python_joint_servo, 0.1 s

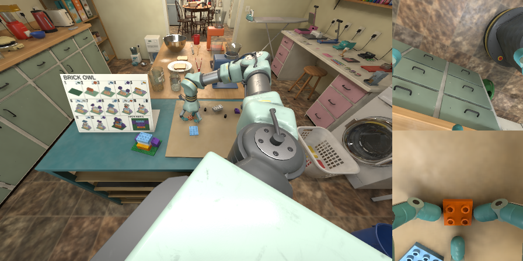R joints 93 74 -117 93 -113 77 -54, 421 -502 869, 0 0 -100, -62 -79 0, 43, tips 0 -30 133, 25 15 132, -26 15 132. L joints 104 80 -85 117 -128 133 -101, 358 428 1095, 0 0 -100, 0 -100 0, 142, tips 0 82 147, 71 -41 147, -71 -41 147. Torso joints 404. Base. Head -54 50. Camera 69 -62 1435, 38 -52 -77, -81 -59 0
right.servo_j([1.617, 1.286, -2.040, 1.632, -1.965, 1.347, -0.938])
right.gripper.move(0.043)
right.move_thumb(0.000, -0.030, 0.133)
right.move_index(0.025, 0.015, 0.132)
right.move_middle(-0.026, 0.015, 0.132)
left.servo_j([1.815, 1.399, -1.485, 2.046, -2.239, 2.328, -1.755])
left.gripper.move(0.142)
left.move_thumb(0.000, 0.082, 0.147)
left.move_index(0.071, -0.041, 0.147)
left.move_middle(-0.071, -0.041, 0.147)
torso.move(0.404)
base.move(0.000, 0.000, 0.000)
head.move(-0.941, 0.873)

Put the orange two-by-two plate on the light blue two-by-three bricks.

right.servo_j([1.615, 1.285, -2.040, 1.631, -1.964, 1.345, -0.938])
right.gripper.move(0.035)
right.move_thumb(0.000, -0.025, 0.133)
right.move_index(0.021, 0.013, 0.132)
right.move_middle(-0.022, 0.013, 0.132)
